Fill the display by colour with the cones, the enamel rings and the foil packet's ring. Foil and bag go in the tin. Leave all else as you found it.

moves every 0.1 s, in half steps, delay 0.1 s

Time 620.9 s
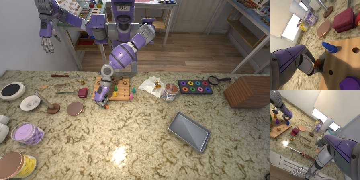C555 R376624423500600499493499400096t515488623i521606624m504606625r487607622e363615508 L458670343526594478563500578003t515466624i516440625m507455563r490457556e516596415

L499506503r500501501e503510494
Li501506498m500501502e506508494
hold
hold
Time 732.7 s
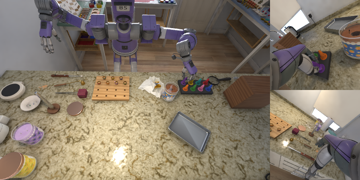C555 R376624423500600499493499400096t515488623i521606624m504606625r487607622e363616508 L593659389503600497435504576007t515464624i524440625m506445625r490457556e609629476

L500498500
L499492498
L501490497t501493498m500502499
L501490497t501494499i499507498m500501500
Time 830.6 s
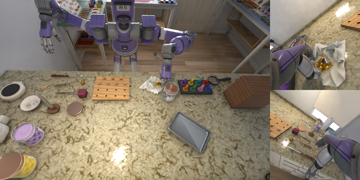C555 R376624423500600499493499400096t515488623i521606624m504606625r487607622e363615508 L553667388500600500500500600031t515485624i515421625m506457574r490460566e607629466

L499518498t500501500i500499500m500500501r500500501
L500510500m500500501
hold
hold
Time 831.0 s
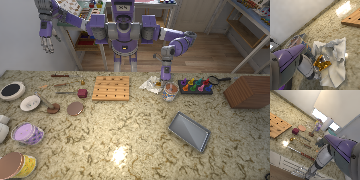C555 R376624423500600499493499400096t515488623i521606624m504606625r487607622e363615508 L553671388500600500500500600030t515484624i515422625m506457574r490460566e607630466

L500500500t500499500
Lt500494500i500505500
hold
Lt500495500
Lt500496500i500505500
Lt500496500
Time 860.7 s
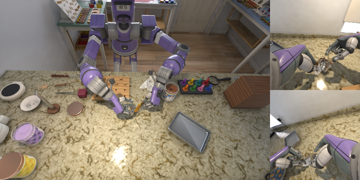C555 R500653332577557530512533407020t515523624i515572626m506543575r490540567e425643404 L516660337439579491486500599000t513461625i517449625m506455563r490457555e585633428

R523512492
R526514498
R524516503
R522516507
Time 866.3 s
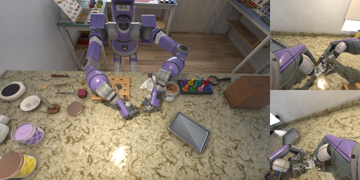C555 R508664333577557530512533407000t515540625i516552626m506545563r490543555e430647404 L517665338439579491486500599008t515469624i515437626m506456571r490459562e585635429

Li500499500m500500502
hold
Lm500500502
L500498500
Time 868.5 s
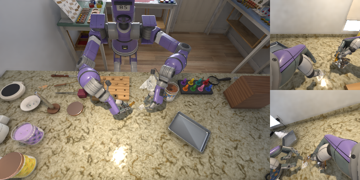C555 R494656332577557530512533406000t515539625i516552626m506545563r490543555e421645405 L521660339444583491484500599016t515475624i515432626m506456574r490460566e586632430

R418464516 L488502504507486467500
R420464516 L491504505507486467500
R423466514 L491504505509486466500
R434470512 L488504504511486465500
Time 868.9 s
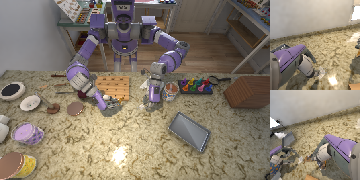C555 R478649335577557530512533406000t515539625i516552626m506545563r490543555e409643407 L520661340466593491474500597017t515475624i515431626m506456574r490460566e581626424

R455478508 L487506505512486467500
R473486505 L489506506511488469500
R489492501 L491504505510490472500
R496496500 L493504504508490477500
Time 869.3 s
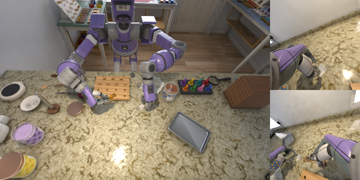C555 R468644337577556530512533406000t515539625i516552626m506545563r490543555e404642409 L519662341489599496465500594017t515475624i515431626m506456574r490460566e571621418

R500500500 L494502501504494486500e473484487
hold
hold
hold
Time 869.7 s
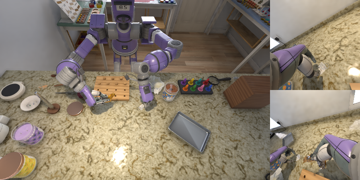C555 R467643337577556530512533407000t515539625i516552626m506545563r490543555e403642409 L518663342500600500461501592017t515475624i515431626m506456574r490460566e565618415

L501514502
L502528504
L503532505
L502528504
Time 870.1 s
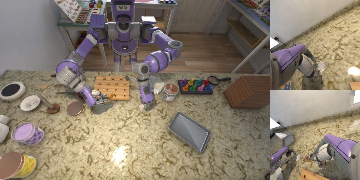C555 R467643337577557530512533407000t515539625i516552626m506545563r490543555e404642409 L518665342500600499461501592017t515475624i515431626m506456574r490460566e566620415

L501524502
L501518502
L501510502
hold
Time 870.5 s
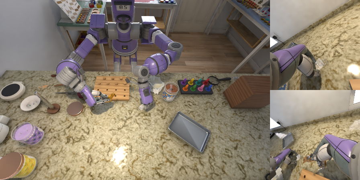C555 R467644337577557530512533407000t515539625i516552626m506545563r490543555e404642409 L518671342500600500461501592017t515475624i515431626m506456574r490460566e567622415

hold
Lt500499500i499502500
L500502500t500495500i500506500
L499502498
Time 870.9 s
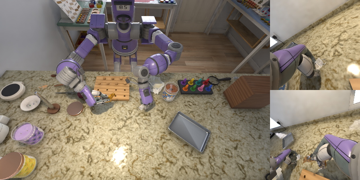C555 R467643337577557530512533407000t515539625i516552626m506545563r490543555e404642409 L518671343500600499461501592017t515475624i515432626m506456574r490460566e567622415

Lt500495500i500507500
L498504501t500496500i501507499
Lt500496500i501507499
Lt500496500i501507499
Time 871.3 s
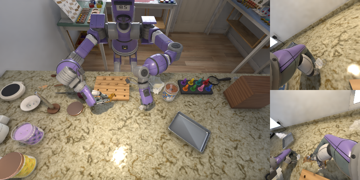C555 R467643337577557530512533407000t515539625i516552626m506545563r490543555e404642409 L518671342500600499461501592008t515470624i515438626m506456574r490460566e567623415

Lt500496500
Lt500496500i500504500
Lt500495500i500504501
Lt500494500
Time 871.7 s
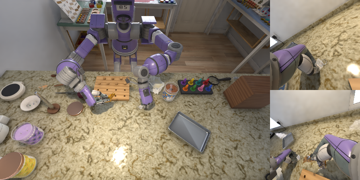C555 R467643338577557530512533406000t515539625i516552626m506545563r490543555e404642409 L518671343500600499461500592002t515467625i516444625m506456574r490460566e567623415

L502502499t500493499i501505499
Lt500494499i501506498
Lt500494500
Lt500494500
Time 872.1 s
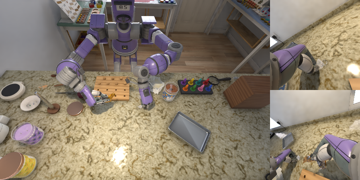C555 R467643337577557530512533407000t515539625i516552626m506545563r490543555e404642409 L518671343500600500461500592000t515462625i517448626m506456574r490460566e567623415

Lt500496499i500501500
Lt500491497i501508498m500500499r500500499
Lt501485494i502514495m500500497r500500497
Lt502482493i503517493
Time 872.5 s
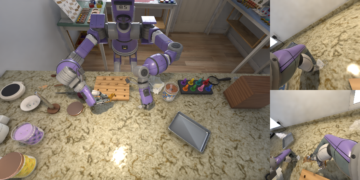C555 R467643338577557530512533407000t515539625i516552626m506545563r490543555e404642409 L518671343500600500461500592000t515461625i516447626m506456574r490460566e567623415

Lm500500497r500500497
L503500501m500500497r500500497
L503498501m500500497
L508494502m500500497r500500497
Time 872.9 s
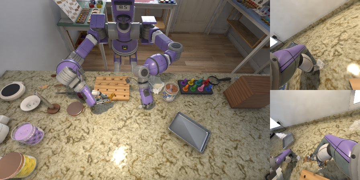C555 R467643337577557530512533407000t515539625i516552626m506545563r490543555e404642409 L519671343500600500461500592000t516461625i517448626m506456570r490460561e567623415

L514492504m500500497r500500497
L516490505m500500497
L514492506m500500497r500499498
L512494505m500500497r500499498
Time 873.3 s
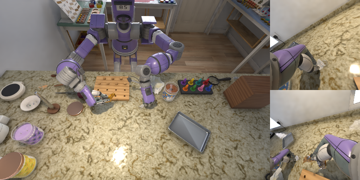C555 R467643337577557530512533407000t515539625i516552626m506545563r490543555e404642409 L521669344500600499461501592000t516461625i517448626m506456566r490460558e569622417

L508496502
L503498501m500499498r500499499
hold
Lr500498499
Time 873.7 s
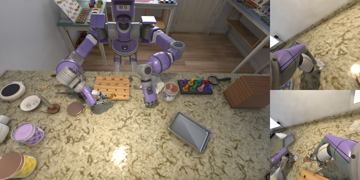C555 R467643337577557530512533407000t515539625i516552626m506545563r490543555e404642409 L523668344500600499461501592000t516461625i517448626m506455563r490458557e571622418

hold
hold
R508502494
R518508483
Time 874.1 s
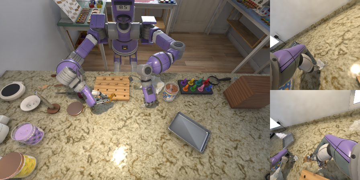C555 R467644337577556530512533407000t515539625i516552626m506545563r490543555e404642409 L523668344500600499461501592000t516461625i517448626m506455563r490457556e571622418

R534520470
R548536458
R550548458
R547556461
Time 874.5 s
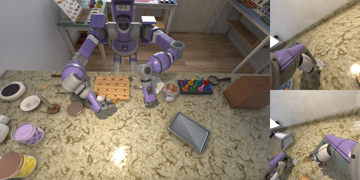C555 R475649331577556531513534407000t515539625i516552626m506545563r490543555e411640406 L523668344500600500461501592000t516461625i517448626m506455563r490457556e570622418

R534554470
R522550482
R509538491
R503528496
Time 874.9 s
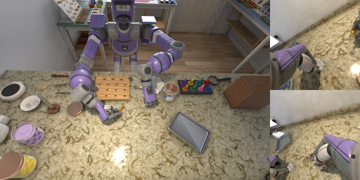C555 R482660325577556531513534407000t515539625i516552626m506545563r490543555e421641404 L523669344500600500461501592000t516461625i517448626m506455563r490457556e570622418

R500516500
hold
hold
hold
hold
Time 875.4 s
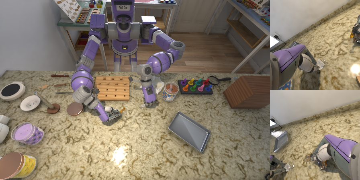C555 R482663325577556530512533407000t515539625i516552626m506545563r490543555e422643404 L523668344500600500461500592000t516461625i517448626m506455563r490457556e570622418

Rt501510496i502491497m500500502r500499502
Rt501499498i500502499m500500506r500498506
Rt500490499i499512500m500498508r500499507
Rt500488499i498517500m500500506r500500507
Rt499488500i498514500m500501504r500499505
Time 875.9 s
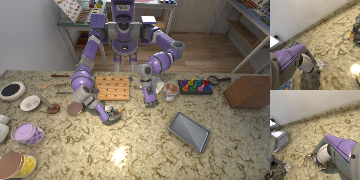C555 R482663325577557530512533407000t515535624i516557625m506543570r490541561e422643404 L523669344500600500461500592000t516461625i517448626m506455563r490457556e570622418

Rt500494500i499506500m500500502r500499504
Rm500500502
Ri500499500
R497496499t500501500m500500502
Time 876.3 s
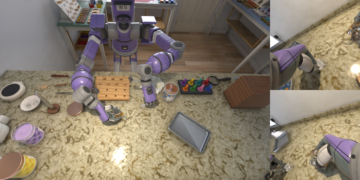C555 R482663325577557530512533407014t515527624i515567626m506544573r490541566e422643404 L523669344500600500461500592000t516461625i517448626m506455563r490457556e570622418

R496492500
R489482497
R484472495
R477462492
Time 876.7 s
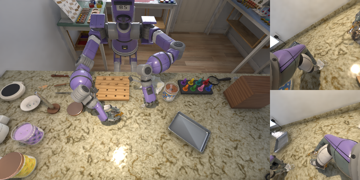C555 R480660325577557530512533406013t515527624i515567625m506544574r490541566e422642404 L523669344500600500461500592000t516461625i517448626m506455563r490457556e570622418

R476458490
R483468493
hold
hold
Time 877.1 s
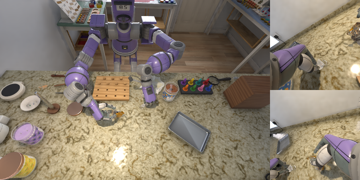C555 R476653323577556530512533407013t515528624i515567625m506544574r490541566e422636403 L523668344500600499461501592000t516461625i517448626m506455563r490457556e570622418

hold
R516500509495494503500t500502500i500497500 L500502500500504504500
R534498518489486506500t500504500i500495500 L502502499498510508500
R548498526485480506500i500495500e500510500 L504504500495514512500
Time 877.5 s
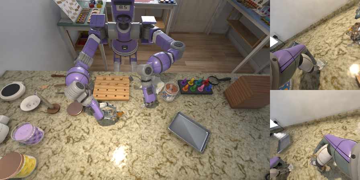C555 R478653324575558531515531406012t515528624i515565626m506544574r490541566e422636403 L522669344498600499463500593000t516461625i517448626m506455563r490457556e571622418

R557498531482478505500t500503500i501494500 L504504500494516514500e531506520
R560504532482478505500t500503500i501494500 L503504501495516516500
R563508530480476504500t500503500i501494500 L503502501495518516500
R566516530480474504500t500503500i501494500 L504506500496518518500
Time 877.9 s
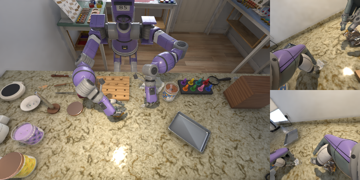C555 R490653331567566534528520406004t515532624i516558626m506544574r490541566e423639403 L523670344488599497474500596000t516461625i517448626m506455563r490457556e577624422

R566520530480474504500t500503500i501494500 L504504500498518517500
R560526532480476501500t500503500i501495499 L502504499498512513500
R554530533480478501500t500504500i500496499 L500502500498508508500
R548530531482480500500t500504500
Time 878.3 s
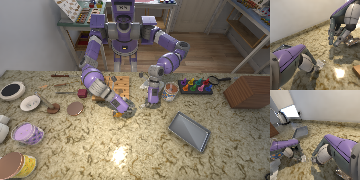C555 R503658337559572535545507411000t515536624i517551625m506544574r490541566e428644403 L523670344477597496484500599000t515461625i517448626m506455563r490457556e582627425

R542524523487484500500t500504500 L500500500
R527516513493490499500t500504500
R509506504497496499500t500505500
Rt500502499i500498499
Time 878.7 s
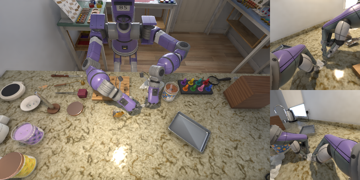C555 R510663341555576535554499416000t515539625i517552625m506544574r490541566e431648404 L523670344476597496486500599000t515461625i517448626m506455563r490457556e583627426

Rt500507498i501492498m500500498r500500498
R500500500t501511496i502487496m500500497r500500497
Rt501512496m500500497
R505506497m500500497r500500497
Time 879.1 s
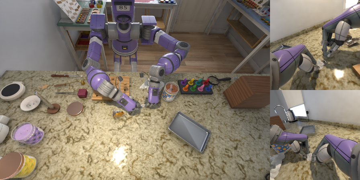C555 R510663341555576535554499416000t515540624i517551625m506544572r490541564e430648404 L523670344476597496486500599000t515461625i517448626m506455563r490457556e583627426

R512516493i502488496m500500497r500500497
R514524492m500500497
R515528494i502490496m500500497r500500497
R509528495t500505499i500498500m500500497r500501498
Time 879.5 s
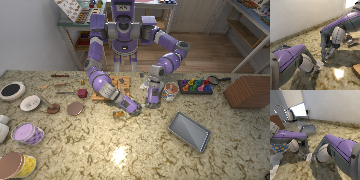C555 R512666340555576535554499416000t515540625i517549625m506544569r490541561e433649404 L523670344476597496486500599000t515461625i517448626m506455563r490457556e583627426

R505524497t501506499m500500501r500501500
R503516501t501506499i500499500m500500503r500500503
R503512501t501505499i500500501m500499505r500499504
Rt501509497i501494498
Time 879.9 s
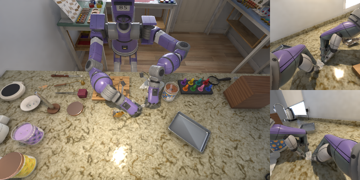C555 R513671340555576535554499416000t515540625i517551625m506544569r490541561e435651405 L523670344476597496486500599000t515461625i517448626m506455563r490457556e583627426

Rt501512496i501490496m500500499r500500499
Ri501491497m500500497r500501497
Rt501504499i500499500r500501498
Rt501503499i500501500m500500501r500500501
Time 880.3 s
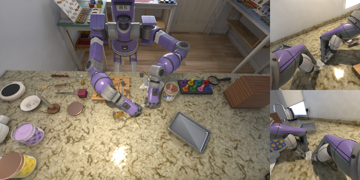C555 R514671340555576535554499416000t514540625i517550625m506543569r490541561e435651405 L523670344476597496486500599000t515461625i517448626m506455563r490457556e583627426

R500502500t501506498i500497499m500500503r500499503
R500504500t501507498
R500508500t501505499i500498500
R500508500t501506499i501497499r500500501
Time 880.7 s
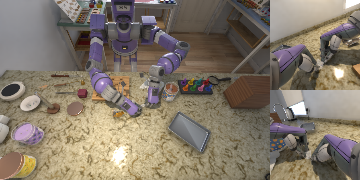C555 R513672340555576535554499416000t515540625i517551625m506543572r490540563e435651405 L523670344476597496486500599000t515461625i517448626m506455563r490457556e583627426

R500508500t501509498i502491497m500500498r500501499
R500508500t500510497i502489496m500500497r500500497
Rt500511496i501488495m500500497
Rt500512496i502487495m500500497r500500497
